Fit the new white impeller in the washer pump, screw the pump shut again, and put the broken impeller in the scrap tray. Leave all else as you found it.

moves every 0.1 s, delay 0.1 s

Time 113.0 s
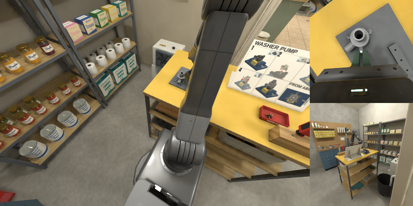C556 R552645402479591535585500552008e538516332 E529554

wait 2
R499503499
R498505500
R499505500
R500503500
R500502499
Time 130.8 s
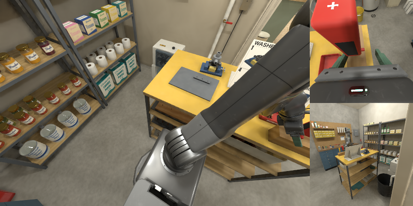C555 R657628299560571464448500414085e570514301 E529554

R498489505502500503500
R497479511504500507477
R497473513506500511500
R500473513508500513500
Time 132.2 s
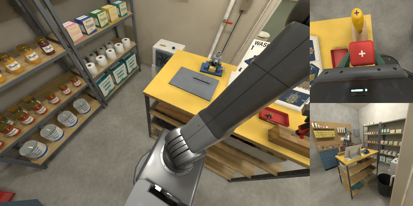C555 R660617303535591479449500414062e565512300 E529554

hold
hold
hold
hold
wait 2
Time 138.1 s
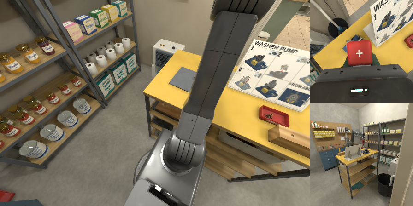C556 R609586422536591518545500411042e544517332 E529554

R511510520501500499500
R506510510
R501509502
R499509499
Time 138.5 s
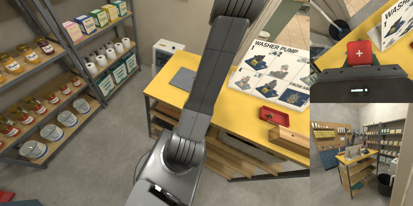C556 R614591431537591518545500411042e548523341 E529554

R499508499
R500507499
R500507499
hold
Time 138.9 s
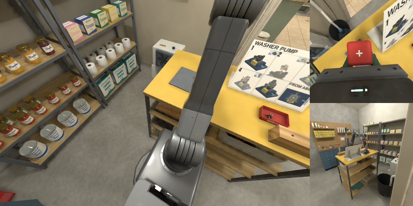C556 R614594432537591519545500411042e548523342 E529554

hold
hold
hold
hold
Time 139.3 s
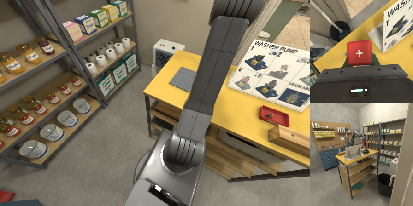C556 R615594432539590520545500411042e548523342 E529554

R499506500
R500505500
hold
hold
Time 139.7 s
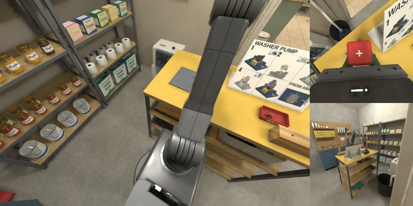C556 R614594432538590520545501411042e548523342 E529554

hold
hold
hold
hold
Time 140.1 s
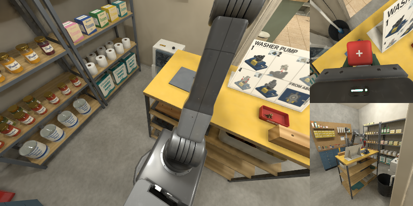C556 R614594432538591518545499411042e548523342 E529554

R500505499
R500505498
hold
hold
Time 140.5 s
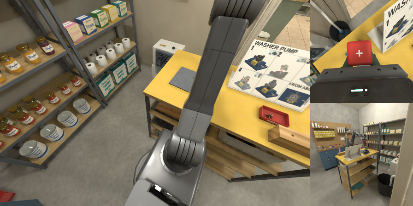C556 R614594432539590520545500411042e548523342 E529554

hold
hold
R500505499
hold
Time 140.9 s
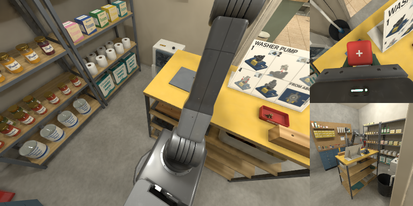C556 R614594432537591519546500411042e548523342 E529554

hold
hold
R498505499
hold
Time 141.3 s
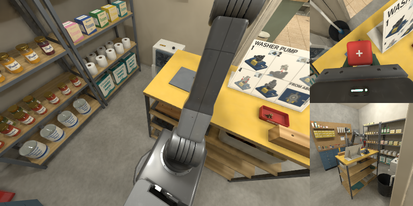C556 R614594432538590519545499411042e548523342 E529554

hold
hold
R499503498
hold
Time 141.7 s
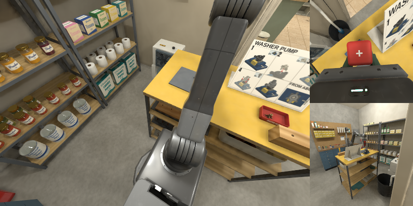C556 R614595432538591519545500411042e548523342 E529554

hold
hold
R500503499
R500504499
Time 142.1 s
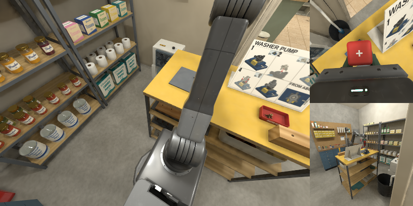C556 R614595432538591519546500411042e548523342 E529554

R500505499
hold
hold
hold
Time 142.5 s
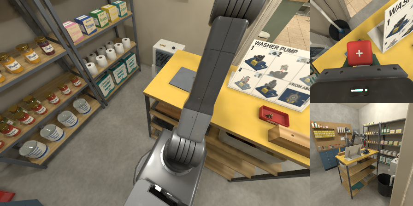C555 R615595432538591519546500411042e548523342 E529554

hold
hold
hold
hold
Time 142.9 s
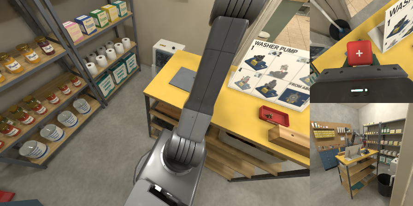C555 R615595432537591520547500412042e548523342 E529554

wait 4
R500503499500501501500
R500501499500500501500
R500494499
R501487500
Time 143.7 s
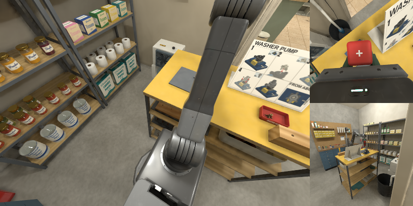C556 R615595432537591520547500412042e548523342 E529554

R505480502500502500500
R508476506
R511489520
R511497534
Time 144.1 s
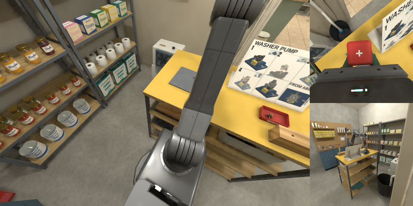C556 R617589434537591519546500411042e549525343 E529554

R498500535
R484500527
R481502514
R488507505
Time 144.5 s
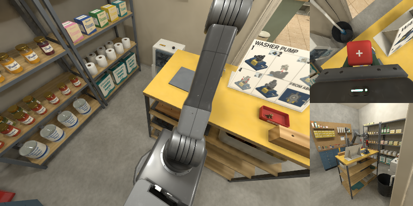C556 R616589447537591518546499411042e551535355 E529554

R495510501
R499511499
R500509499
R500507498
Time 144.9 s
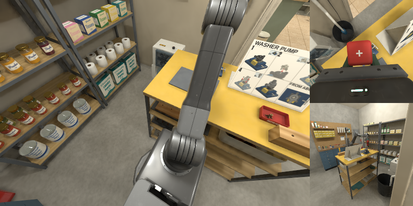C556 R613594449537591519546500411042e550535356 E529554

R499505498
R500505499
hold
R500505499
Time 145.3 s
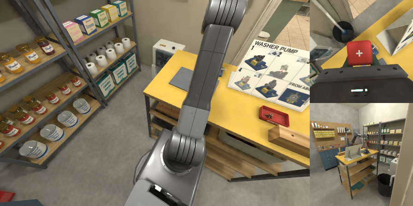C556 R613594450538591519546500411042e550535356 E529554

hold
hold
hold
hold
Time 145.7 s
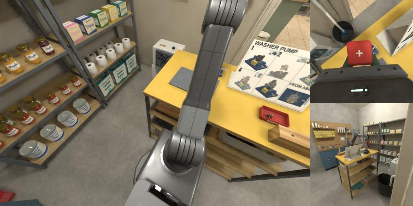C556 R613594450538591519546500411042e550535356 E529554

R500505499
hold
hold
hold
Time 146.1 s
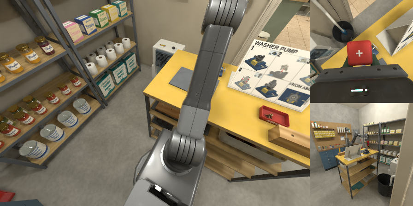C556 R613594450538591519546500411042e550535357 E529554

hold
R500505499
hold
hold
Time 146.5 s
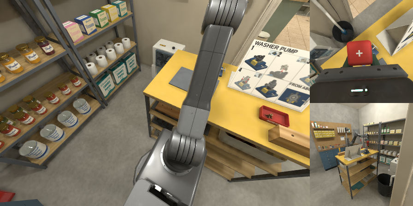C556 R613595450538591519546500411042e550535357 E529554

hold
R500505499
hold
hold
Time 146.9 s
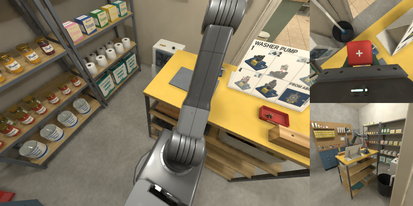C556 R613595450538591519546500411042e550535357 E529554

R500505499
hold
hold
R500505499
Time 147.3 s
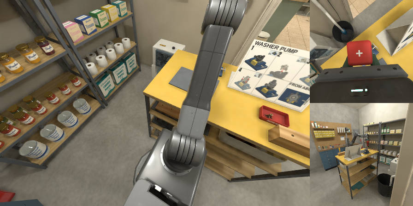C556 R613595450538591519546500411042e550535357 E529554

hold
hold
R500506499
hold
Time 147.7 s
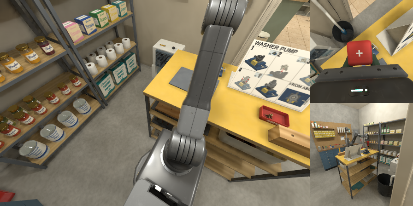C556 R613595450537591519546500411042e550535357 E529554

hold
hold
R500505499
hold
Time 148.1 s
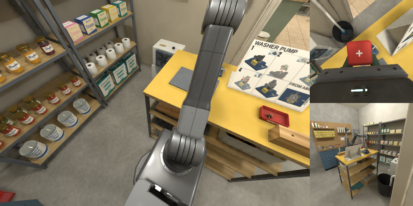C556 R613595450538591519546500411042e550535357 E529554

hold
hold
hold
hold
